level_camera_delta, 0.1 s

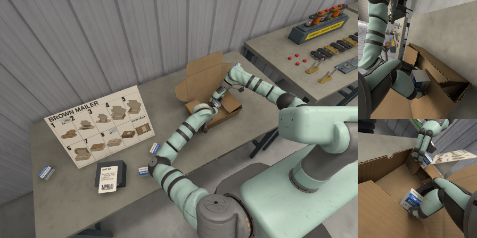R 205 837 676, 1 100 1, -89 1 -47, 28, tips 9 19 104, 18 59 106, 3 60 106. L 143 800 568, -22 88 42, -89 0 -46, 27, tips 8 -18 104, 19 -57 105, 4 -58 105. Base. Camera 896, -1 83 56, 100 2 0

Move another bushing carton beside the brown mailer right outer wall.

R500497498500500500485t505526492i499481494m501489496 L499502498500500500485t507473492i499516495m499510497 B500500500
